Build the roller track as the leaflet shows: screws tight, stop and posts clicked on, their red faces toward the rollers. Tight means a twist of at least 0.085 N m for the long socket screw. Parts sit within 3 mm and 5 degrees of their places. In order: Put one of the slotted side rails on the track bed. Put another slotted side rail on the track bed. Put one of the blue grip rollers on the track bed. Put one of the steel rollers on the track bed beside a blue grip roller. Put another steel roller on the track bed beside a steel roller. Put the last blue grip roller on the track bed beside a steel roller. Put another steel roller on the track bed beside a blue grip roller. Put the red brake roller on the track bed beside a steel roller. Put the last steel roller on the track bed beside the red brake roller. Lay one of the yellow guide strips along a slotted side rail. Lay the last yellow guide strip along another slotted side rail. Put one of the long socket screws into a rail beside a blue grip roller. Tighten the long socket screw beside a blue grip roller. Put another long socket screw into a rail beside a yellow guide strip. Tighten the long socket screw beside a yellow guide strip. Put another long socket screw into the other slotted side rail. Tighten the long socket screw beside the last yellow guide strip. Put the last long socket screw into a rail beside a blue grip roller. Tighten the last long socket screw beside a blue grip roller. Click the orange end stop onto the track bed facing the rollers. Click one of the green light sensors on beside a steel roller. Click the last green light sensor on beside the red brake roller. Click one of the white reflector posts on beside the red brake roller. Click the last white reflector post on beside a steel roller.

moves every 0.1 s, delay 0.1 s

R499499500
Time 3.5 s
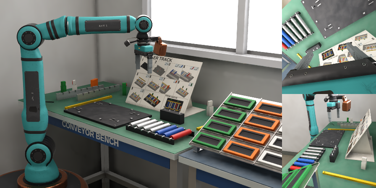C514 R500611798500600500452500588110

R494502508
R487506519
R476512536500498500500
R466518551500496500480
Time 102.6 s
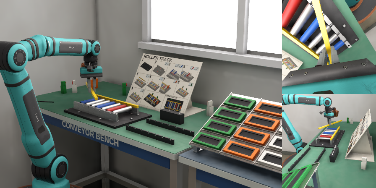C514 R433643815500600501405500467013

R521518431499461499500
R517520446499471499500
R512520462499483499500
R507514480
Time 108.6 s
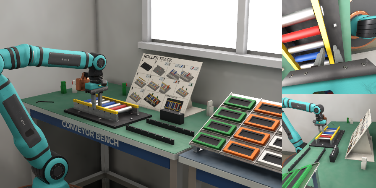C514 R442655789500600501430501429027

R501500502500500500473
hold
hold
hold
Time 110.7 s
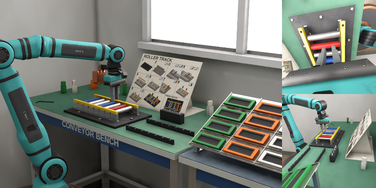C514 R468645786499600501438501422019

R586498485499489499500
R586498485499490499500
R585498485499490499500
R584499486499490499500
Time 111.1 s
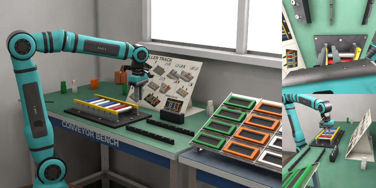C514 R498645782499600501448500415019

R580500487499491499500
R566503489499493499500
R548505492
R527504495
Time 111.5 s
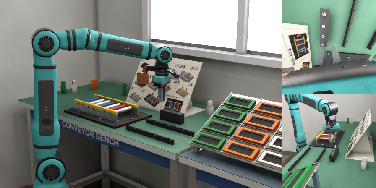C514 R525645778499600500457500410019

hold
hold
R499499500500499499500
hold
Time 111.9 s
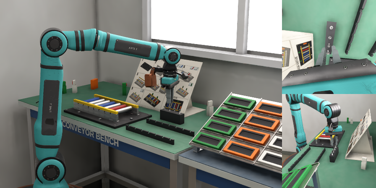C514 R532646777499600500459500409019

hold
R499506500500497500500
R499513500500493500500
R499518500
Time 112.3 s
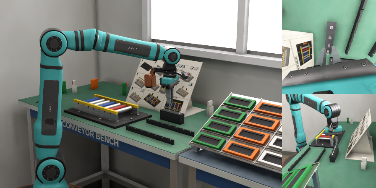C514 R532646777500600500460500408019

R499517500
R499511500
hold
hold
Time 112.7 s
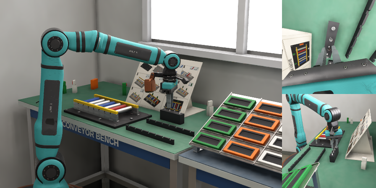C514 R532653777500600500465500406019

R499499500
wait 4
R498498500
hold
hold
R499499500500499499481
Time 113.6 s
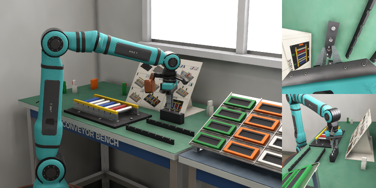C514 R532653777500600500465500406019

hold
hold
R499499500500500500500
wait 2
R499487500
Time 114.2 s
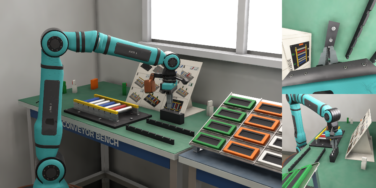C514 R532653777500600500466500406008

R499475500
R498462500
R498458501
R494455504500499500500
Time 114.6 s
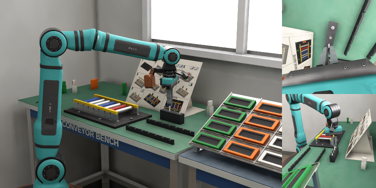C514 R532645777500600500466500406008

R487455509500497500500
R471460520500492500500
R455469532500488500500
R442483542500483500500
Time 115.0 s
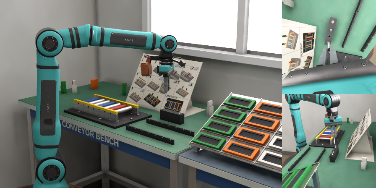C514 R526630781500600500471500404008

R436493546500481500500
R434500548500479500500
R433502548501479501500
R432503549501479501500
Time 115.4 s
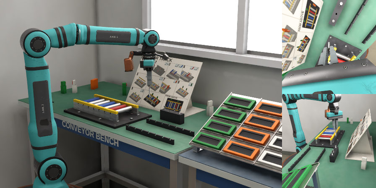C514 R505628796501600499493499400008

R432503549501479501500
R432503549501479500500
R433503549501479501500
R433504548501479501500
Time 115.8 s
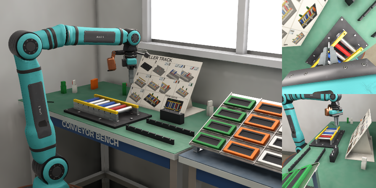C514 R484629811501600500514499401008

R433504548500479501500
R432504549500479501500
R433504549501479501500
R434504548501480501500
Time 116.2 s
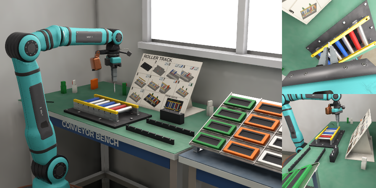C514 R459630829501600499541499409008

R437506545501483501500
R448509537501488501500
R462511527501493501500
R478508515
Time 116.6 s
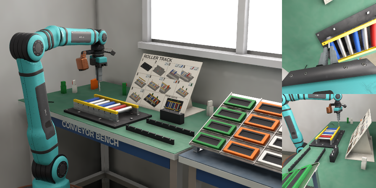C514 R438633843501600500557499418008

hold
R497501501
hold
hold
hold
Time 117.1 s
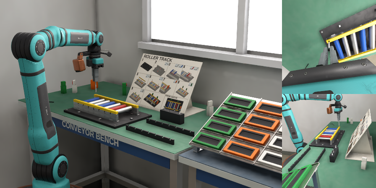C514 R435635846500600500559500419008

hold
R500499499
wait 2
R500501499
R500503499
R500505500
R500506500
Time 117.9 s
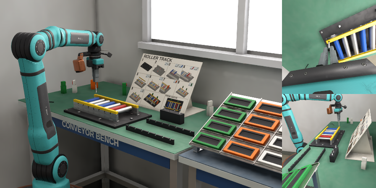C514 R435635846500600500559500419008

R499505500
R499505499
R499504499
R500505499
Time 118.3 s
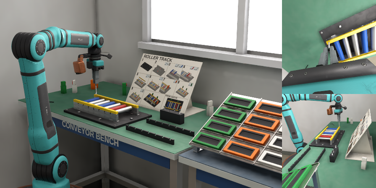C514 R435638846500600500559500419008

R500505499
R500505498
R499505498
R499504498
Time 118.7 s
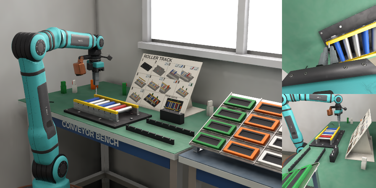C514 R435640846500600500559500419008

R499504499
R500504499
R500503499
hold
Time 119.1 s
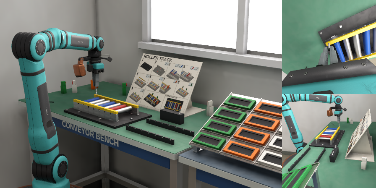C514 R435642846500600500559500419008

hold
R499499499
hold
R499500499
R499506499
R499515499
R500521500
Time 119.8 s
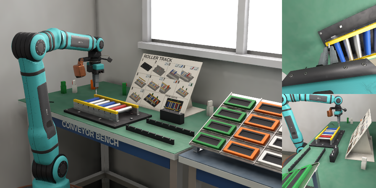C514 R435643845500600500559500419008

R500523500
R500518499
R499513499
hold
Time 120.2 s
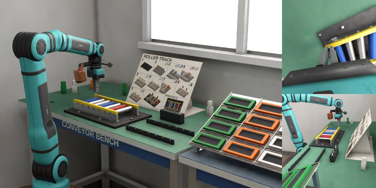C514 R435650846500600500559500419008

R499502499
hold
hold
R499500499500523500500
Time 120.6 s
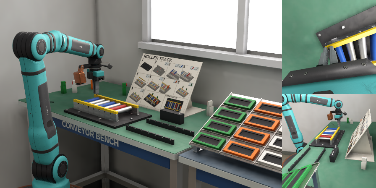C514 R435652846500600500559500419008

R499500499500545500500
R499500499500563500500
R499500499500567501500
R499500499501568501500
